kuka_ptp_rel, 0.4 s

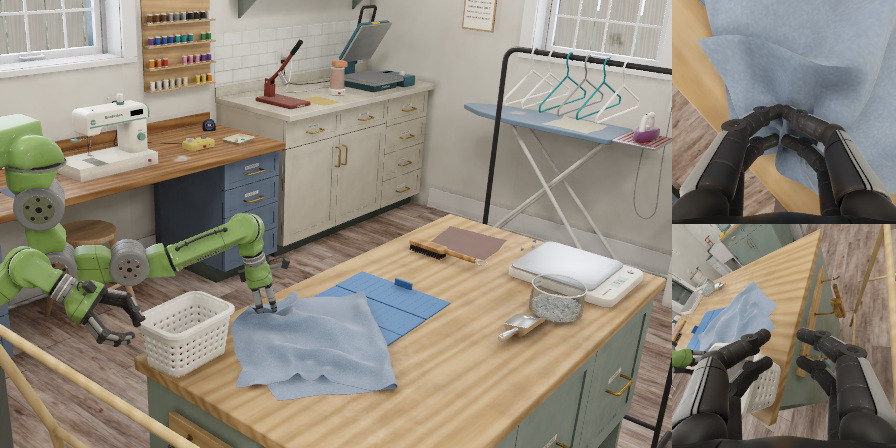R joints -51 -42 94 73 12 -80 158, 445 180 1084, 66 53 -53, 28 -83 -48, 28, tips 19 -22 146, 18 22 147, -18 22 147, -18 -22 147. L joints 57 8 67 34 38 -117 121, 379 670 925, 11 22 -97, 76 -64 -6, 0, tips 18 2 146, 18 -6 147, -18 -11 143, -18 4 142. Torso joints 688. Camera 1706 -711 1924, -58 73 -36, 77 64 5

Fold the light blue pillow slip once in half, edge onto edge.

R: GRIP(28.3)
L: PTP_REL {A1 0.00, A2 -2.15, A3 1.62, A4 1.08, A5 0.42, A6 -0.56, A7 0.33}
